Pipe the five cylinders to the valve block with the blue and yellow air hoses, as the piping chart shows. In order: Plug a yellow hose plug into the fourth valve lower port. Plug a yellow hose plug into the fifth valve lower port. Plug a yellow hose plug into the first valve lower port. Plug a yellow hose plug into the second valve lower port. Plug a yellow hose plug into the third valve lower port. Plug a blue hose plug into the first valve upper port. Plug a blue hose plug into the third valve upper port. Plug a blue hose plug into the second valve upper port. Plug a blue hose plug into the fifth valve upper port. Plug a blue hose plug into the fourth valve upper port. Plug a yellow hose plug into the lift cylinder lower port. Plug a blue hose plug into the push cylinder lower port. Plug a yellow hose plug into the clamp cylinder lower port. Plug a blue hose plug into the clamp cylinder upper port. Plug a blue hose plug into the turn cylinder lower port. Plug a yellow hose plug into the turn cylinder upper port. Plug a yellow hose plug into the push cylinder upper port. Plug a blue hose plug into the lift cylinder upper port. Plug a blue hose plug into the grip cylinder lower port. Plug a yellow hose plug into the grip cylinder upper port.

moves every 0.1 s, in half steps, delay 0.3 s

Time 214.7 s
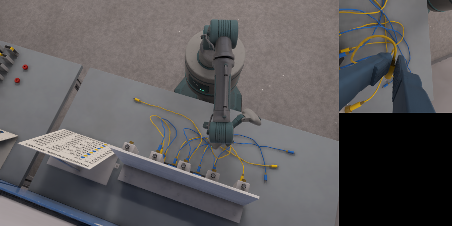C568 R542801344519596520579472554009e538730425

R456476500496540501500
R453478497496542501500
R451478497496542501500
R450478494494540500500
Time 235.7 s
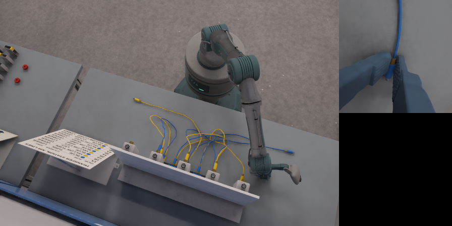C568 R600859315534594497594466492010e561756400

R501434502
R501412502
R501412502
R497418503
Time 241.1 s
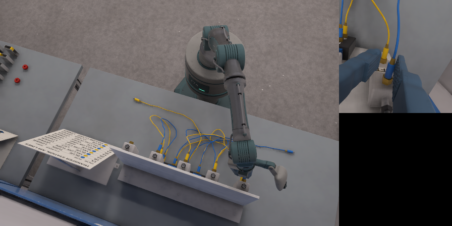C568 R564800305522597489592475469026e546745407

R511464536
R516446548
R523440558500494500500
R528452562500488500500
R538480556501478498500
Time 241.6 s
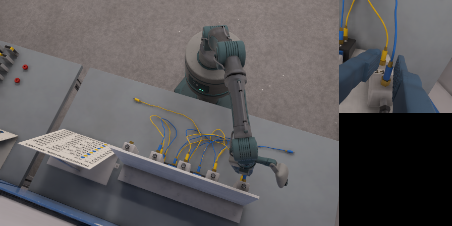C568 R566796310522597489592476469026e547740413

R544504550501470498500
R552524544502464499500
R553530542501462498500
R558532539501460496500
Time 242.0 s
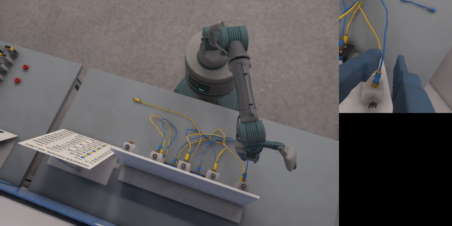C568 R573789321524597491594475479026e549733421

R558532537501460496500
R559534533503460497500
R560534531502460499500
R560534529501460498500
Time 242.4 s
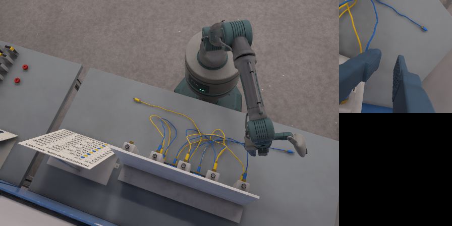C568 R584796328527596498596474505026e553732423

R559534527501462496500
R557536526503462497500
R556538524503462497500
R555538526502460499500
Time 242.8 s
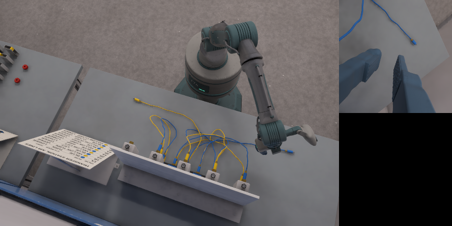C568 R596803333527596507591473531026e558734421

R555538528501460498500
R556538524501460498500
R556540522502462499500
R552542521502462499500
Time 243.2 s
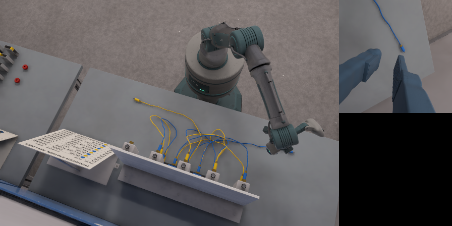C568 R607811338525596516579471554026e564738418

R548546522502462499500
R539550517503460497500
R530558512502460499500
R518564509502462499500
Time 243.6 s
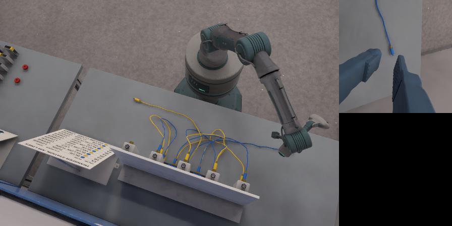C568 R618820342520595523561469573026e571744414

R514566508502462501500
R510568507502466499500
R513568506502470501500
R507564504500480500500
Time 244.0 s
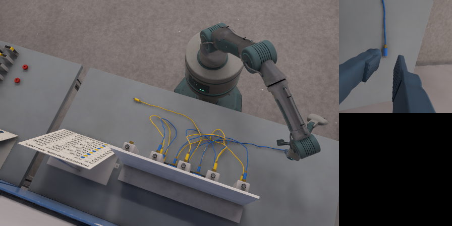C568 R624832344514594530539467586026e577752408

R505554504500490500500
R501532504
hold
hold
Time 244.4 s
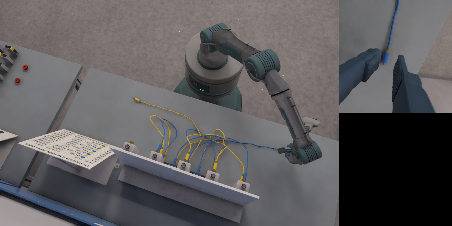C568 R626846344508594533523466591026e580759405

hold
hold
R506518510500500500488
R512538516
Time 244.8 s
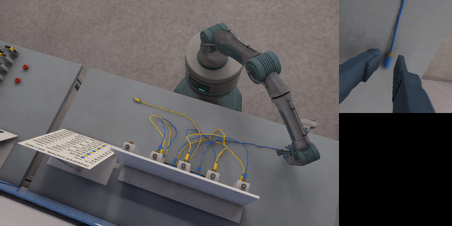C568 R626849344508594533522466591026e581759404

R511546513
R505536505
R498526499
R498522501
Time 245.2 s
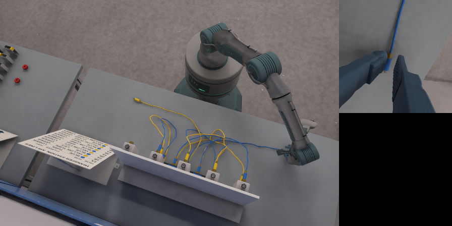C568 R628855346508594533522466591014e582761404

hold
R499506504
hold
hold
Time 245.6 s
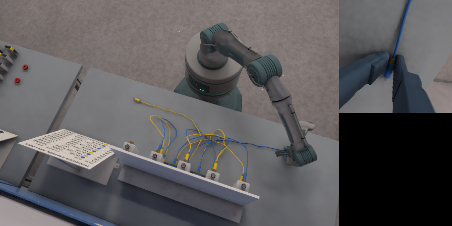C568 R628859346508594533522466591014e582763403

R499506504500500500493
R499506504500500500493
R499506504500500500493
R499506504500500500495
R499490504500500500495
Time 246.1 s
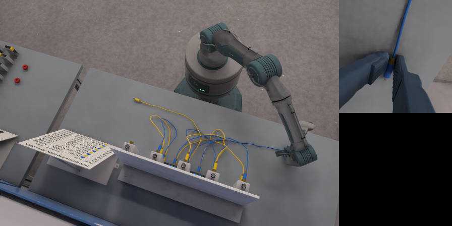C568 R628859346508594533522466591010e583763403

R496464505500500500495
R492432508
R485410510
R480410511
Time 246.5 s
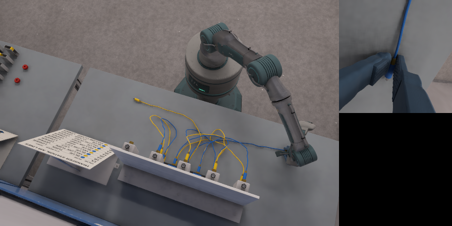C568 R627857346508594533522466591010e582762404

R478420511
R483442510
R490468506
hold
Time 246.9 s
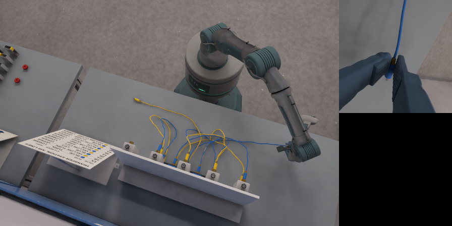C568 R624841347508594533522466591010e579753408

hold
hold
R484468512498508499500
R467440522498516499500
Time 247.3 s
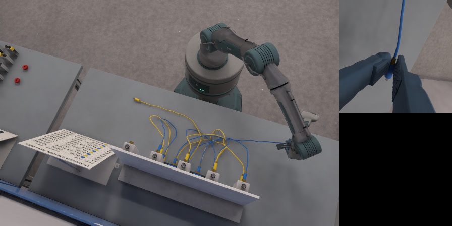C568 R623837348508594533522466591010e578752409

R446422531498524499500
R432432535500526500500
R416450541500528500500
R402464545500528500500
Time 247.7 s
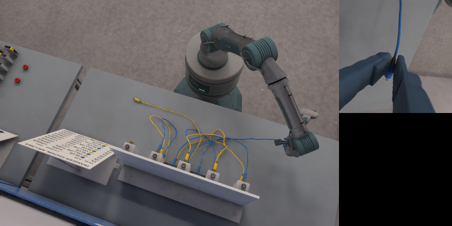C568 R617828351512594531531467589010e572743415

R394478552500528500500
R392484553499528502500
R391486555499528502500
R392484553499528502500
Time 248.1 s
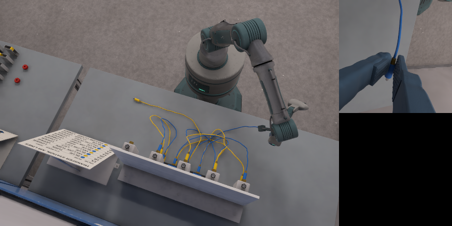C568 R599821359518594528548466581010e560730427

R392486553501528502500
R392490551501528502500
R393490549499528502500
R393488549499528502500
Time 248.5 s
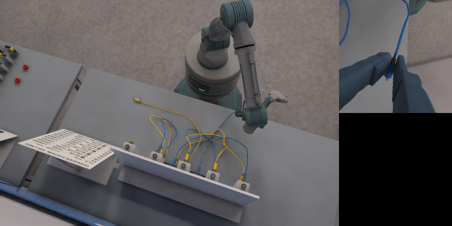C568 R577819370524594524563467570010e549721441

R393484547499528502500
R392484545499528502500
R391484542501528502500
R387486539501528502500
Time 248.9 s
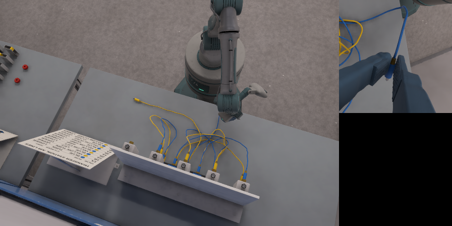C568 R556817379528594518576467557010e542717454

R388484531501528502500
R388482523499528502500
R389474504499528504500
R389468488499526504500
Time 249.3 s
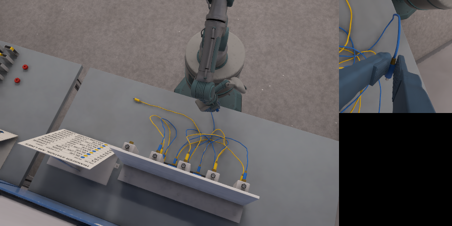C568 R534814387531594512585467540010e538715463

R389466473501526502500
R389464467501526502500
R388464461499528502500
R390462455499528502500
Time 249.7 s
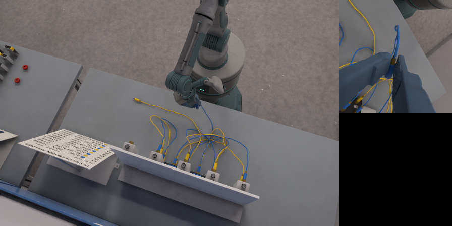C568 R513809386532594506592467523010e533716461

R394464450499526502500
R397464446499526502500
R401462445499526504500
R401462445499528504500
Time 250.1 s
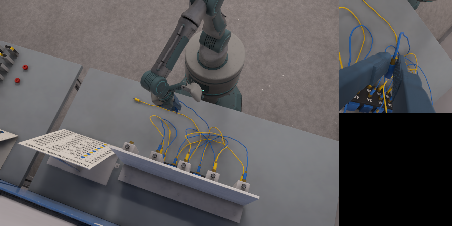C568 R491802377533595500594467505010e523719453

R402474444499528502500
R404494442498528501500
R416526445498526501500
R430552454498524501500
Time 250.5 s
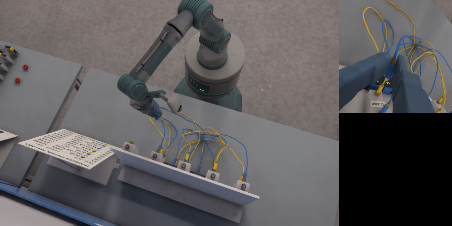C568 R471795366531595494594469487010e511726443

R450576457499518502500
R466586459499512502500
R482580462499506502500
R490562468
